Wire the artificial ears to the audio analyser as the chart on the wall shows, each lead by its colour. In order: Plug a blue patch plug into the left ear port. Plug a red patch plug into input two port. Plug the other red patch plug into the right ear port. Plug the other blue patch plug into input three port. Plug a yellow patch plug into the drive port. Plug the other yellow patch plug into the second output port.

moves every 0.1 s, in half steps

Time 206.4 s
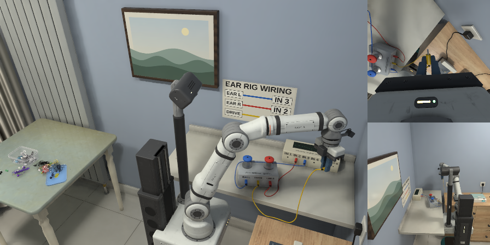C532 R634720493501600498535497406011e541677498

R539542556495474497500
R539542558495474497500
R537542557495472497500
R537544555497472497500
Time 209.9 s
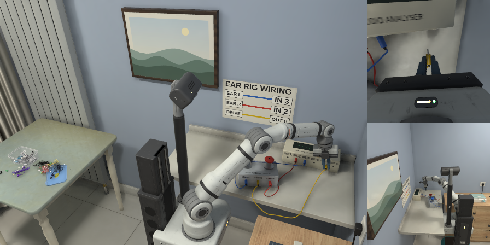C532 R670773553518598491589480458011e572703526

R533522500501498498500
R531524506
R530526512
R529526514
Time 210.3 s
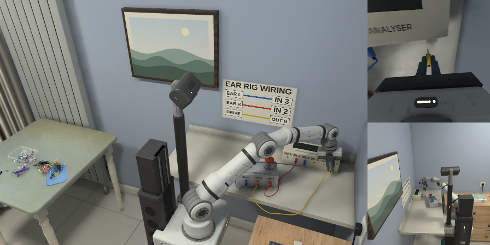C532 R676777554518598491589480459011e577710527

R523524514
R519518513
R513514512
R508510510
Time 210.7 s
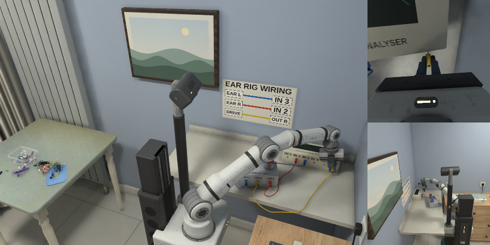C532 R680782557518598491589480459011e582717529

R503504505
hold
hold
R500500500
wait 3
R500498500
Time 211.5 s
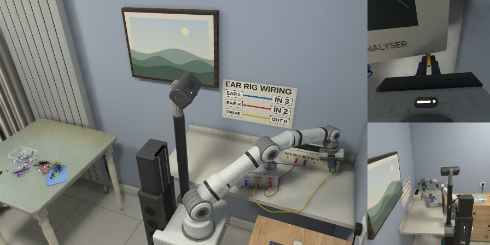C532 R680782558519598491589479459011e582718530

R502498501
hold
R502500499
hold
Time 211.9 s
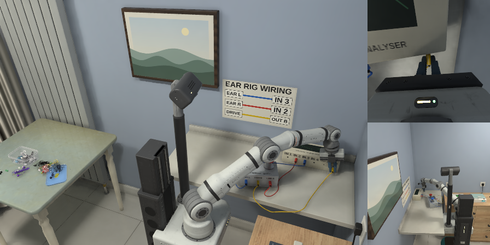C532 R681782558519598491589480459011e582719530

R500498500
hold
hold
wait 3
R502500501
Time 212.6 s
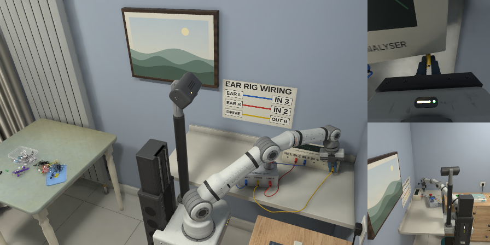C532 R681782558519598491589479459011e582719530

hold
R501500502
hold
R499498504
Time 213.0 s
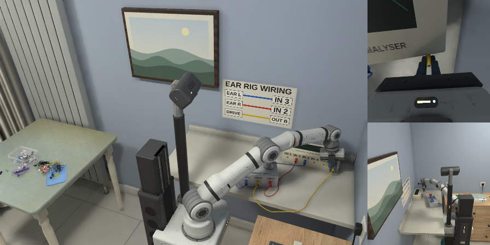C532 R681782558519598491589480459011e583720530

hold
R501500502
R503500503
R505500505
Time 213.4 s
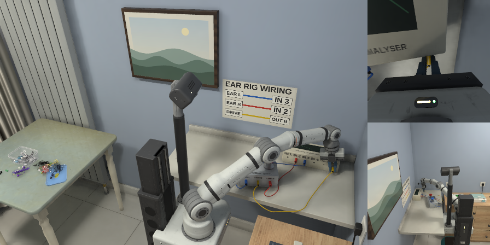C532 R681782559519598491589479459011e583720530

R503498505
hold
R501500502
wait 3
R501500502
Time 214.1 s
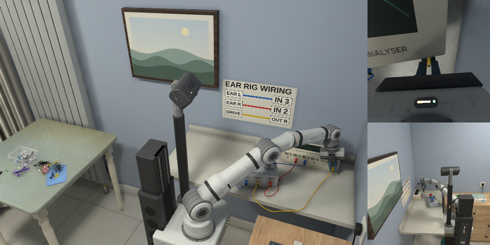C532 R682782559518598491589480459011e583722531

R501498504
R502498507
R504500507
R504500509
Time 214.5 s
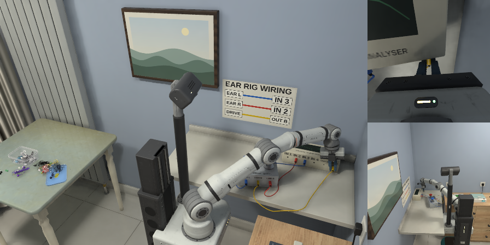C532 R682782560518598491589480459011e584723531

R504500507
R504498507
R504498507
R506498510
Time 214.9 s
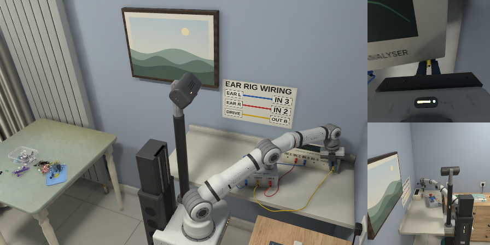C532 R682782560518598491589480459011e585724532

hold
R505498512
hold
R505498512
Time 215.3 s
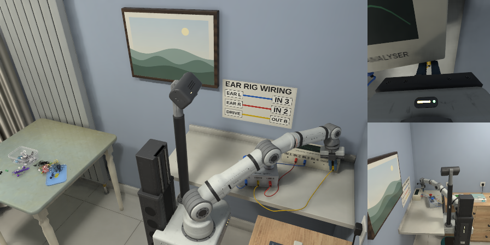C532 R683782561518598490589480459011e585726532

R504498509
R504498509
hold
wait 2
R503498505
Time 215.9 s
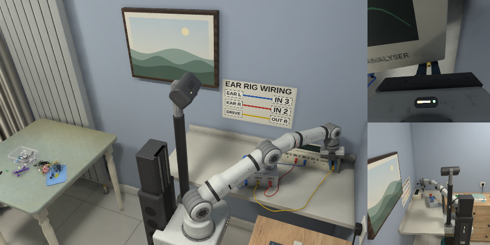C532 R683782562518598491589480459011e585726533

R501498502
R500500500
hold
R499498498
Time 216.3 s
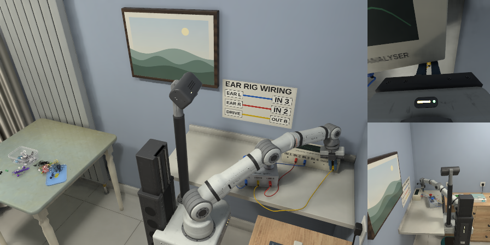C532 R683782562519598491589479459011e585725532

hold
hold
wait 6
R499498498500500500515
R498500499
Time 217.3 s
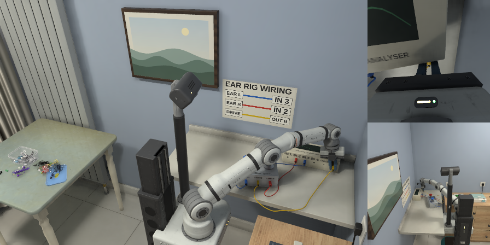C532 R683782562519598492589479459011e584724532

hold
hold
hold
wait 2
R499492498
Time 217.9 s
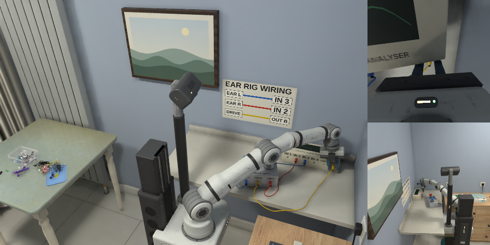C532 R683782561519598491589479459026e584724532

R497482497
R493470496
R491462496
R485452494499502502500
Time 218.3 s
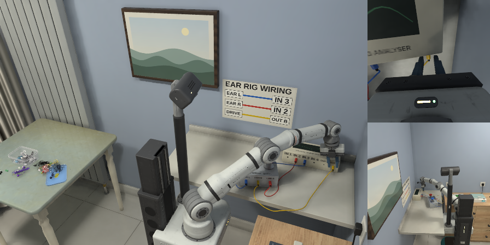C532 R681777561519598492589479459026e583721531

R477446492
R470438490501500504500
R460432487503500505500
R454432488502500507500
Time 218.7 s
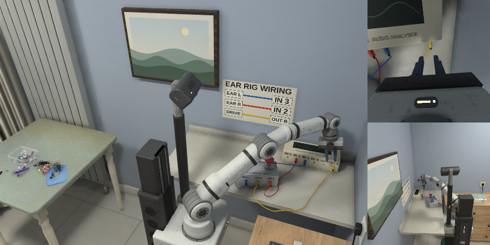C532 R674763558516598492589483458026e579714529

R450436487502500507504
R446440486502500507500
R444442483502500507512
R443442481502500507500
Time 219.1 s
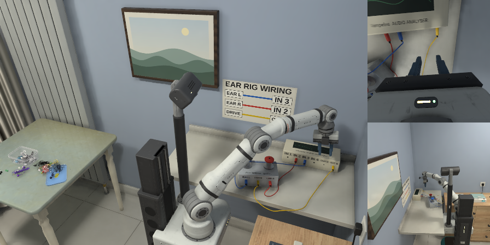C532 R663750555511599494590487458038e571702526

R441446480502500507508
R437448479502500507500
R437450481502500507508
R437450479503500505500
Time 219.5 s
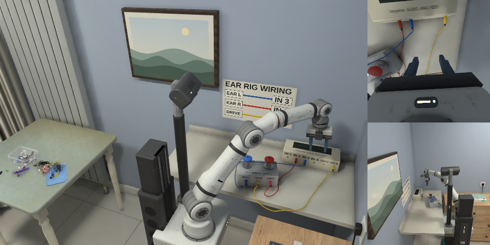C532 R651740551507600496590492458054e560691521

R438452477503500505508
R436454475
R436458475501500504508
R437458473501500504500
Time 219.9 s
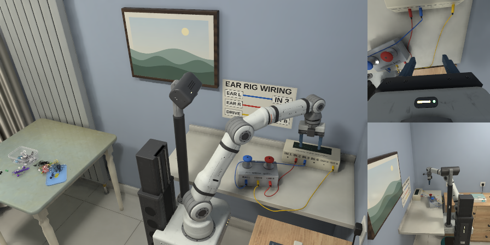C532 R637730546505600497590495458070e548682516

R437458471501500504508
R436462469501500504500
R434464468501500504508
R432466466501500504500
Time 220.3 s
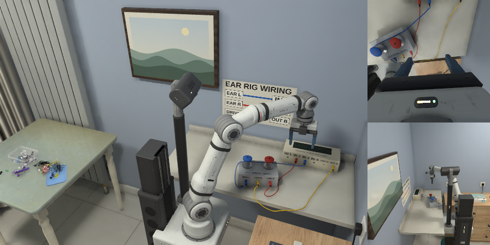C532 R624723539502600498591497458086e536675511

R432466466501500504508
R438472469501500504500
R445476473501500502508
R454482478501500502500
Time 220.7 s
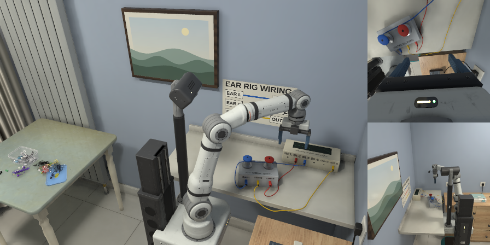C532 R612717533501600499591499458102e524671506

R462484480501500502508
R473490485
R480492489499500502500
R489494495
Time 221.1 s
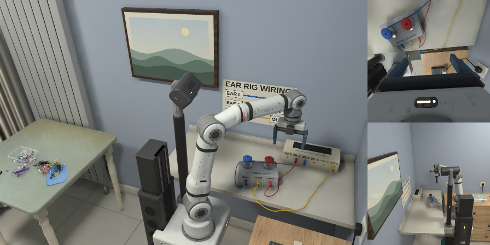C532 R606715530499600500591500458110e518670504

hold
R500500500
hold
hold
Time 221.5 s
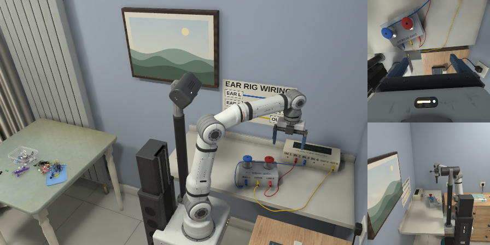C532 R606715530499600500591501458110e518670504

hold
hold
hold
hold
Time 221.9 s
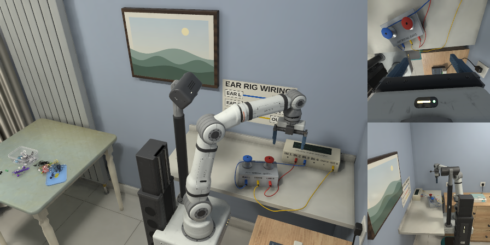C532 R606715530499600500591501458110e518670504

done
